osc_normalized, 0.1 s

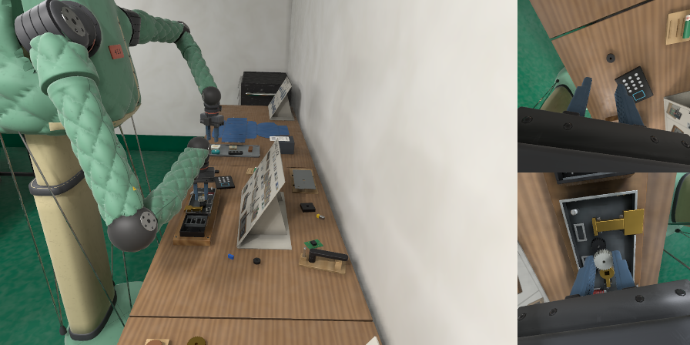R 394 20 68, 0 0 -100, -99 -12 0, 26. L 397 396 182, 0 0 -100, 85 -52 0, 36. Base. Camera 604 -1183 745, 1 91 -42, 100 0 3

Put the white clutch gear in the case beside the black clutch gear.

[-0.005, 0.005, -0.002, 0.000, 0.000, 0.000, 1.00, 0.000, 0.000, 0.000, 0.000, 0.000, 0.000, 0.34, 0.000, 0.000, 0.000]
